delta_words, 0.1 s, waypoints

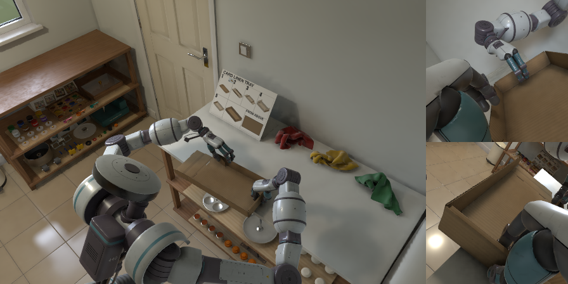R 157 1471 1043, -1 100 1, -87 -1 49, 3, tips 22 49 151, 29 74 153, 5 71 153. L -24 1424 1290, 39 87 -31, -68 50 54, 74, tips 22 -11 153, 30 -106 155, 6 -106 154. Base. Camera 2293, -4 71 71, 100 6 0

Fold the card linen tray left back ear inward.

R down 11 away 1 tipaway 0 close 3t503525489i500481493m500494498 L right 1 up 1 away 1 tipaway 0 open 1t499501499i501500500m500500500 B500500500
